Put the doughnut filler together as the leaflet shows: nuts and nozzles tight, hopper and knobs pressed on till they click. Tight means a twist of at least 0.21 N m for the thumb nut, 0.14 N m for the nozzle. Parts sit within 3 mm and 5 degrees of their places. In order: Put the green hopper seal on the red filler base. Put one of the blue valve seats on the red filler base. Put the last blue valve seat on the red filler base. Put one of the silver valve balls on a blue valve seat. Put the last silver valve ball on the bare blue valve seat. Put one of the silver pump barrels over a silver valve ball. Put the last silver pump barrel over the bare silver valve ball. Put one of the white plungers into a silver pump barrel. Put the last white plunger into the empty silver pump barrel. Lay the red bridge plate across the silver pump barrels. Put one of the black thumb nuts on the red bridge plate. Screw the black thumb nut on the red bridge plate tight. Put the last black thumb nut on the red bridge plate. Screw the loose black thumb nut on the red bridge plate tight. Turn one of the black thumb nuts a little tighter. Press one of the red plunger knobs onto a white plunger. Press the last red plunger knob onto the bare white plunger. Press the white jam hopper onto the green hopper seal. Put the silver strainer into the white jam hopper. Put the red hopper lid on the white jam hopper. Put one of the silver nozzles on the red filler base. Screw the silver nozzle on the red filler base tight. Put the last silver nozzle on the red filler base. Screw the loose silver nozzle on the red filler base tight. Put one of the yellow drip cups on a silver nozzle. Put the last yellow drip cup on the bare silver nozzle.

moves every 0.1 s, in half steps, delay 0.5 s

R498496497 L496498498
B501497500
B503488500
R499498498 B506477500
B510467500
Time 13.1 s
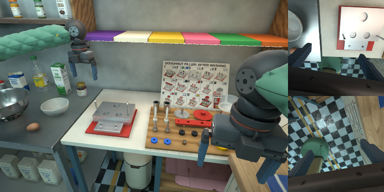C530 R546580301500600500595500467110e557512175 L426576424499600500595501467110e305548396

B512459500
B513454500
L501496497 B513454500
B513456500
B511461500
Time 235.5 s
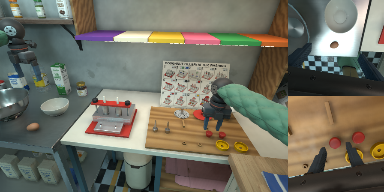C530 R580627388500600500599500486046e605569263 L360576421499600500595501467110e261557351

R501510497
hold
hold
R500496500501500502476
hold
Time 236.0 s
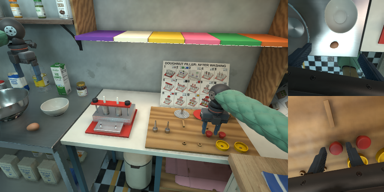C530 R580635388500600500599500486046e605573264 L360576421499600500595501467110e261557351

R501498497
hold
hold
hold
hold
hold
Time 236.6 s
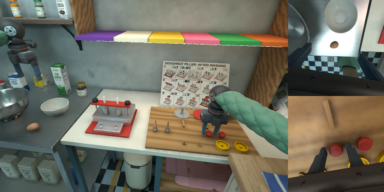C530 R580635388499600500599501486031e605573263 L360576421499600500595501467110e261557351

R501486497
R497472499e495490515
R485452503e494480520
R467440505
R444430513
R422428520
R408432524
R407438522e475480564
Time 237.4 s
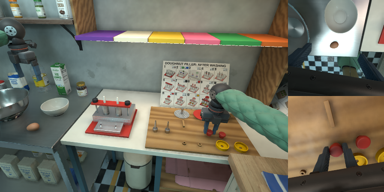C530 R579630389499600500599501486030e605570264 L361576421499600500595501467110e261557351

R403444523e472480566
R399444521e468480571
R397450522e465484571 Le508498509
R397452525e462484573
R398456523e458488575
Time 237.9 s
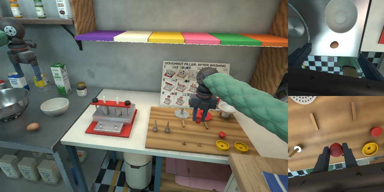C530 R560614393500600500599500486030e602565273 L360576421499600500595500467110e261557351

R394454524e455484577 Le509506511
R397460522e453482574
R397464522
R395462523
R394466524
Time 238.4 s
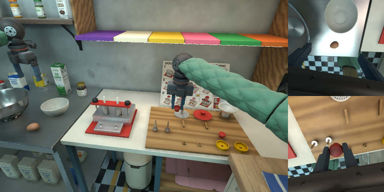C530 R533602400500600500599500486030e594560289 L360576421499600500595500467110e261557350

R395468526e437484575
R394470524
R392474525
R392480525
R398488523e427494567
